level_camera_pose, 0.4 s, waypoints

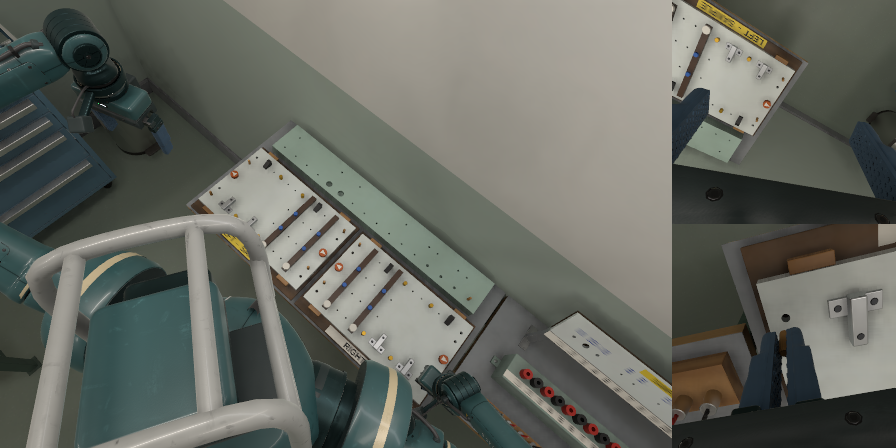R 325 1002 -12, 1 100 1, -75 0 66, 7. L -320 603 430, 0 100 0, -92 0 39, 110. Base. Camera 1047, 8 91 40, 100 -9 0
R581751247501600501425500566007 L420651357500600500408500539110 B500500500

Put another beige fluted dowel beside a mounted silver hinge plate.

R581753246501600501425500566000
